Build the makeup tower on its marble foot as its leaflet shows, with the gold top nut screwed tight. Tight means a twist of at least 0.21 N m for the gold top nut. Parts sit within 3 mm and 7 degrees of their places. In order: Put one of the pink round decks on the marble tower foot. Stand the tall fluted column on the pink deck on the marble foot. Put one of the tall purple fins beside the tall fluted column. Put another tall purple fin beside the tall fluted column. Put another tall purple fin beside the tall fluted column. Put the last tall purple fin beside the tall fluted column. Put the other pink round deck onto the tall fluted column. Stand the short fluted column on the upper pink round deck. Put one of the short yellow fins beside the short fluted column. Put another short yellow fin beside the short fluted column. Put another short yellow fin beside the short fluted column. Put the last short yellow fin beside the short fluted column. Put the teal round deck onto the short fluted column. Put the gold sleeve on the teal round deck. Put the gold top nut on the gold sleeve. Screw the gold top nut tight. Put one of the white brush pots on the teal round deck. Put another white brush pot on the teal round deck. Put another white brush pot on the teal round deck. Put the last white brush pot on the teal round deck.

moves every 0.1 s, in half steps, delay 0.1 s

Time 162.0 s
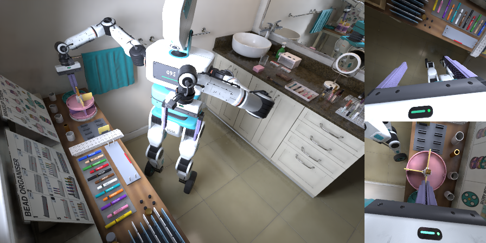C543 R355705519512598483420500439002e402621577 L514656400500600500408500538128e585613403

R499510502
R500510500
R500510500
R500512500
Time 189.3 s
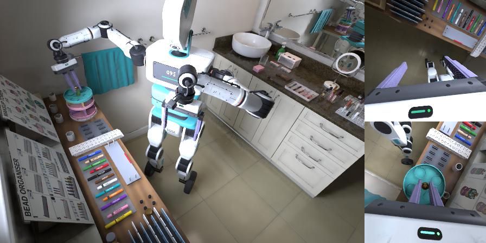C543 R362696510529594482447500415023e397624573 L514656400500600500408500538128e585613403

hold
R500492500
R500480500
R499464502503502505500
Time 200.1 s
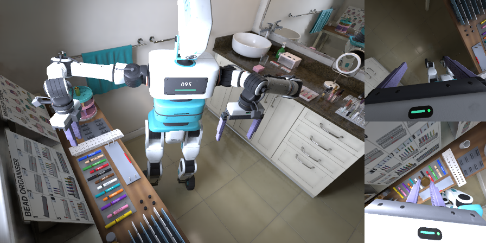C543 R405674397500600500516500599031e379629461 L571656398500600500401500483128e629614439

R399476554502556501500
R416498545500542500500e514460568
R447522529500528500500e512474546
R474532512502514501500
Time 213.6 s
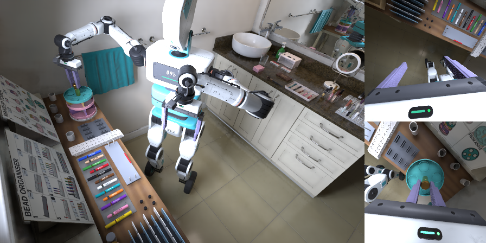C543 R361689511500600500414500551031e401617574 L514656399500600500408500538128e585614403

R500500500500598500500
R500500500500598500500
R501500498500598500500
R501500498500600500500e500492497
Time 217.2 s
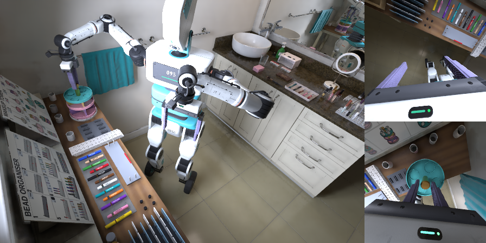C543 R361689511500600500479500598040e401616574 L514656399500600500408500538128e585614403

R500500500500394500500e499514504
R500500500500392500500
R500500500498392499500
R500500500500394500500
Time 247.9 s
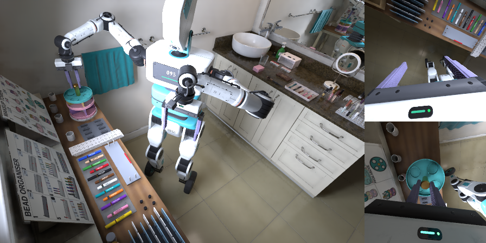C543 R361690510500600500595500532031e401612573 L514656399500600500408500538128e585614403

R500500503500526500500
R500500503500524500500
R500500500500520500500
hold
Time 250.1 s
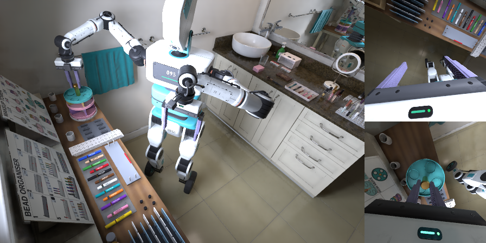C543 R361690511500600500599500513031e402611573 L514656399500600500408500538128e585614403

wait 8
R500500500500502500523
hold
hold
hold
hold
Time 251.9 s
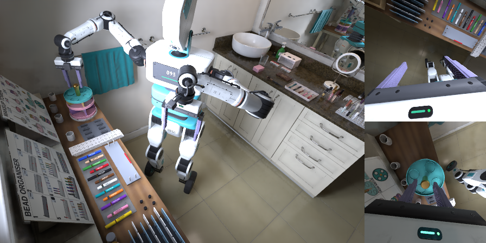C543 R361688510500600500599500512054e402611573 L514656399500600500408500538128e585614403

R489434491500478500500
R474430478501466498500e472516477
R457452464501454498500e450530457
R440498450500446500500e439544442
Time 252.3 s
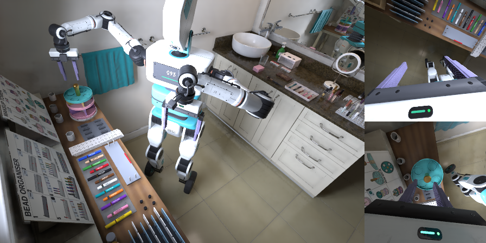C543 R358674508500600500596500528054e400611571 L515656400500600500408500538128e585614403

R434538445500438500500
R437564448500432500500
R443580453500428503500
R452590461500426503500
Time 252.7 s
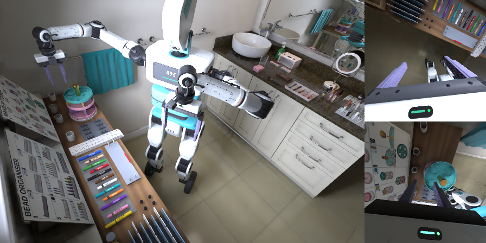C543 R345679497501600500573499568054e387623558 L514656399500600500408500538128e585614403

R458598466499428502500
R463606470497428503500
R471612476499432504500
R480612483500440503500
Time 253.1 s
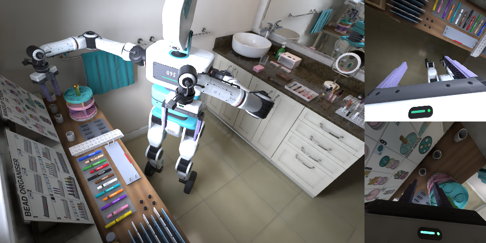C543 R335703489501600500519500598054e381636547 L514656399500600500408500538128e585614403

R488600490500454503500
R493576496499472502500
R497552500499486502500
R500530500
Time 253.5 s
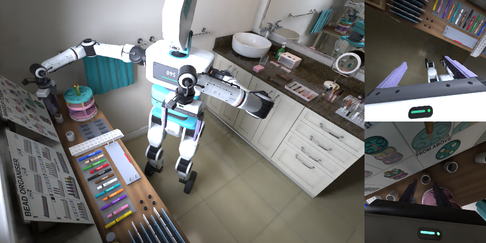C543 R332723487501600500490500600054e380642543 L514656399500600500408500538128e585614403

R501518498
R500510500
hold
hold
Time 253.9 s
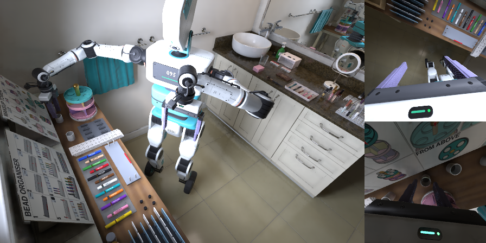C543 R332726487500600500489500599054e380643543 L514656399500600500408500538128e585614403

hold
R500514500
R500528503
R500536503
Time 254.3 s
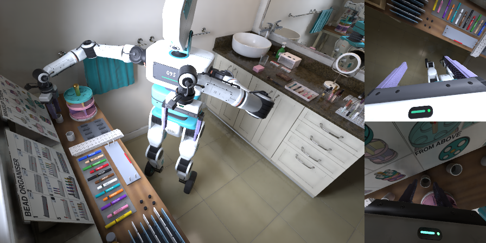C543 R332728487500600500489500599054e380643543 L515656399500600500408500538128e585614403

R499536502
R499528502
R500516500
R500506500
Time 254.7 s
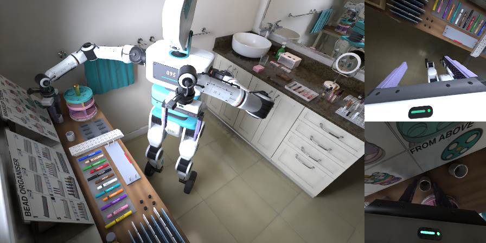C543 R332735488500600500489500599054e380646541 L514656399500600500408500538128e585614403

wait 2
R500500500500500500460
R500500500500500500460
R500500500500500500460
hold
R500500500500500500460
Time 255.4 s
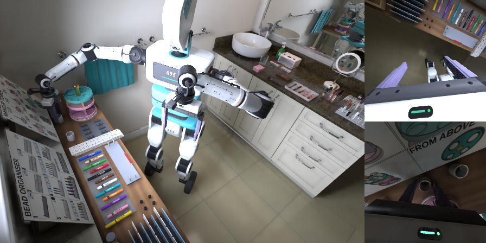C543 R332736488500600500489500599050e380647541 L514656399500600500408500538128e585614403

R500500500500500500490
R500492500500500500490
R500476500500500500490
R500450500
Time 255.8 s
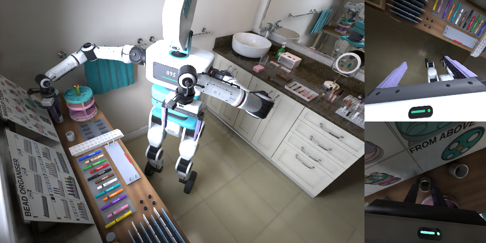C543 R332735488500600500489500599038e380646542 L514656399500600500408500538128e585614403

R502422501
R503398505
R506384508
R511380515
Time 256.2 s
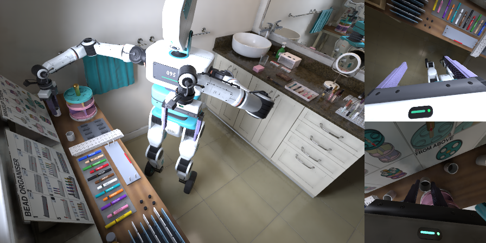C543 R333719488499600500489500599038e381639545 L514656399500600500408500538128e585614403

R517380524
R525392539
R535414555e532436555
R545452568e546432567
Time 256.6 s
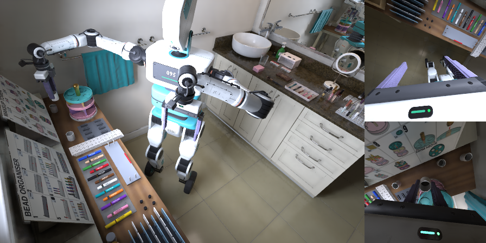C543 R336693494499600500489500599038e384628552 L514656399500600500408500538128e585614403

R552496579
R547526569
R530538543
R513536519
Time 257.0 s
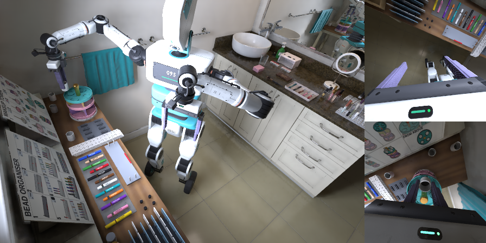C543 R347689509499600500489500599038e395614566 L515656400500600500408500538128e585614403

R505526507
R500514503
R500508500
hold
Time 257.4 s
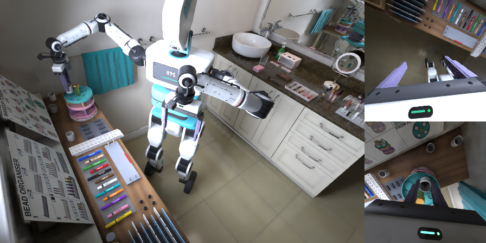C543 R348695512500600500489500599038e396613568 L514656399500600500408500538128e585614403

R500502500
hold
hold
R499504502
R499508502
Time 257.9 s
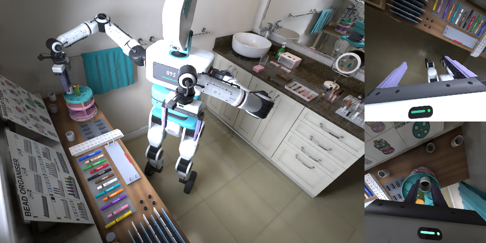C543 R348696512500600500489500599038e396613568 L514656399500600500408500538128e585614403

R499510502
R500512500
R500510500
R500506500
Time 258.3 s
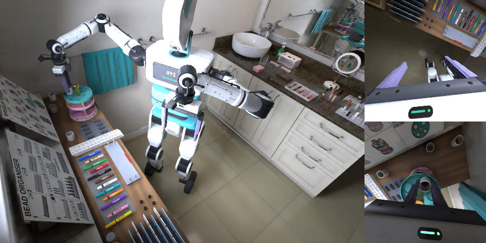C543 R348698512500600500489500599038e396614567 L514656399500600500408500538128e585614403

hold
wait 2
R500500500500500500516
hold
hold
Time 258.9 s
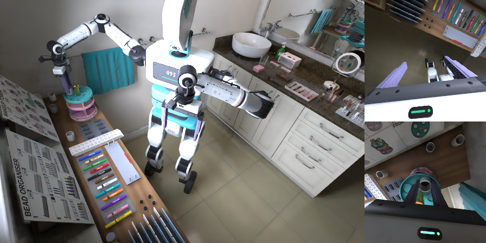C543 R348699512500600500489500599038e396614567 L514656399500600500408500538128e585614403

hold
hold
hold
R500492500
R500476500
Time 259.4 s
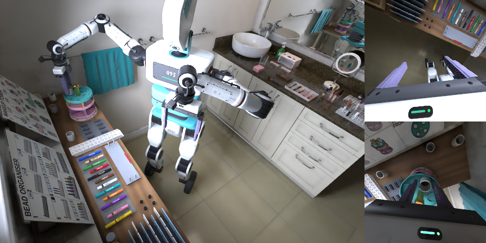C543 R348698512500600500489500599054e396613567 L514656399500600500408500538128e585614403

R486464499
R458462497
R435482494
R418516492500498500500
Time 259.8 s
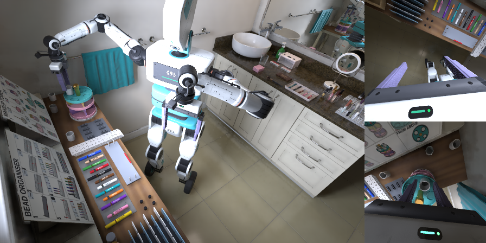C543 R344692512500600500489500599054e395614566 L515656399500600500408500538128e585614403

R410550493500490500500
R405572492502480501500
R417590494500474503500
R437606495500472503500
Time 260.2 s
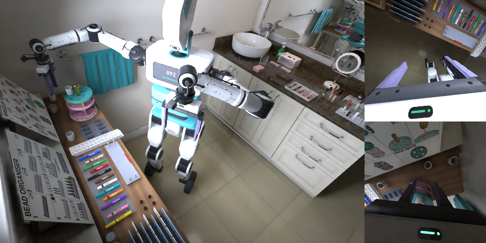C543 R325700510501600500481500598054e385627554 L514656399500600500408500538128e585614403

R456598497502476504500
R477578499502484504500
R492554501500492503500
R497534500
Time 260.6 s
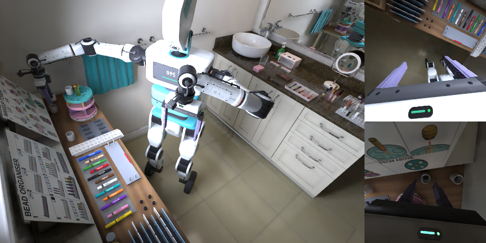C543 R315721509501600500465500594054e380641544 L514656399500600500408500538128e585614403

R497518500
R498510499
hold
R500502500
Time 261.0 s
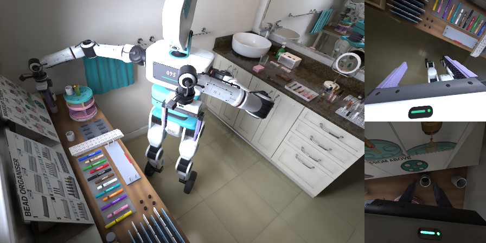C543 R315726509501600500464500593054e380643543 L514656399500600500408500538128e585614403

hold
hold
R500514500
R500528500
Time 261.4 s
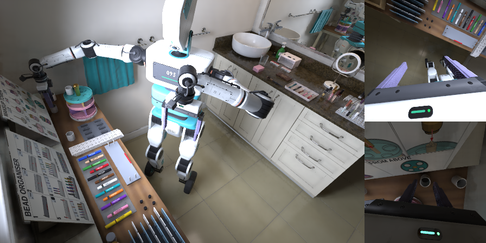C543 R315727509500600500464500593054e380643543 L514656399500600500408500538128e585614403

R500536500
R500536500
R500528500
R499514502
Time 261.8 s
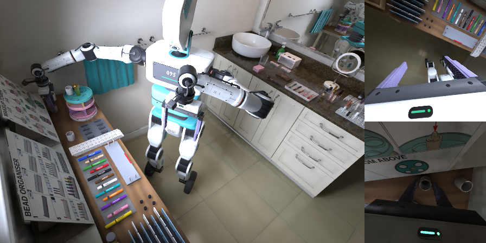C543 R315735509501600500464500593054e380647540 L514656399500600500408500538128e585614403

R500506500
hold
hold
hold
R500500500500500500460
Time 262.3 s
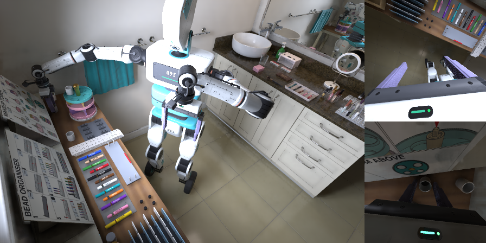C543 R315736509500600500464500593054e380647540 L514656399500600500408500538128e585614403

R500500500500500500460
R500500500500500500460
R500500500500500500460
hold
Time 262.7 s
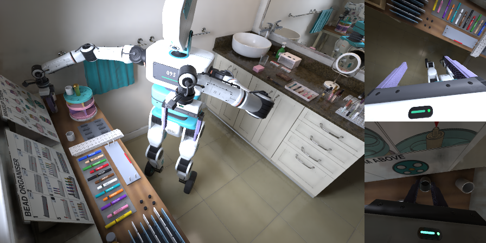C543 R315736509500600500464500593038e380647540 L514656399500600500408500538128e585614403

hold
R500492500
R500478500
R503454500500498500500
R505426497500494500500
R515404494500492500500
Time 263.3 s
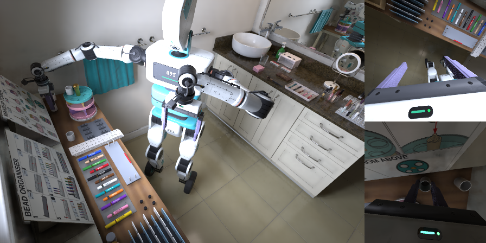C543 R315730509500600500463500593038e380644542 L514656399500600500408500538128e585614403

R527394489500490500500
R542392480498488499500
R557398474500488497500
R571408470500488497500e518464535
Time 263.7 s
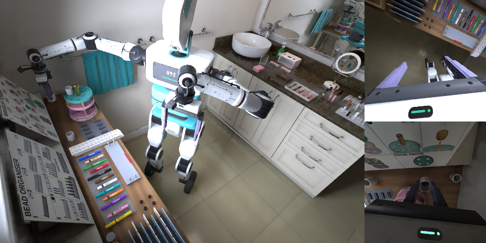C543 R321708507499600500456500590038e382632550 L514656399500600500408500538128e585614403

R582420464500486497500e517470530
R592434464500486497500e518470528
R603450469500488497500e521470531
R603474479500488497500
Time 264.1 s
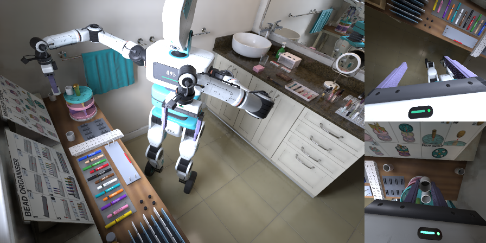C543 R338690500499600500447499585038e387624557 L514656399500600500408500538128e585614403

R595506495500490497500
R570530503
R536540504498498496500
R513536503500498497500
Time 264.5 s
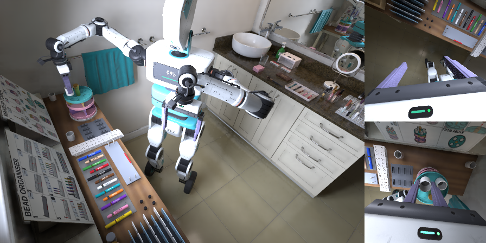C543 R358689498499600500442499581038e392617564 L515656399500600500408500538128e585614403

R504526501
R500514500
R500508500
hold
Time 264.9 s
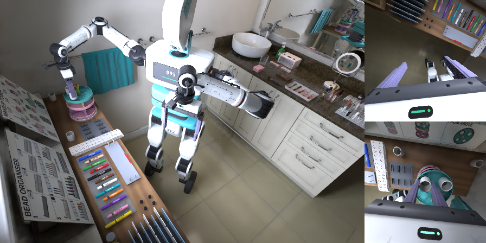C543 R360695498500600500441500581038e393617565 L514656399500600500408500538128e585614403

hold
hold
hold
R500508500
R500514500
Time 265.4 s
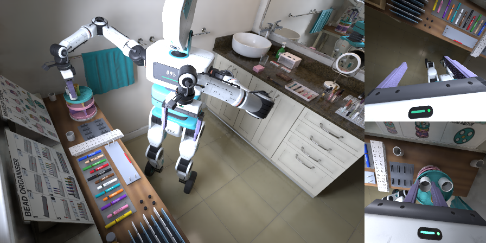C543 R360695498500600500441500581038e393617565 L514656399500600500408500538128e585614403

R500514500
R498512499
hold
hold
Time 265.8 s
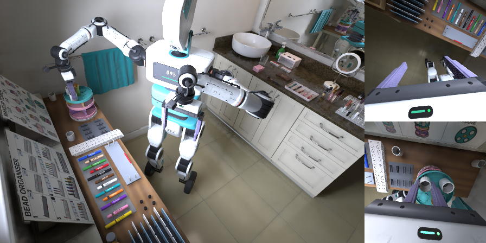C543 R360698498500600500441500581038e392617564 L514656399500600500408500538128e585614403

hold
R502500501500500500516
hold
R500500500
hold
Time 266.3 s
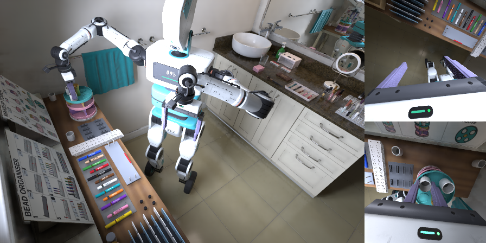C543 R360699498500600500441500581038e392617564 L514656399500600500408500538128e585614403

hold
hold
R500492500
R500476500
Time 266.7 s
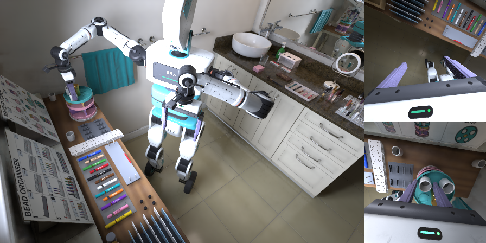C543 R360698498500600500441500581054e392617564 L514656399500600500408500538128e585614403

R501456493
R501436477
R503448449
R507486413
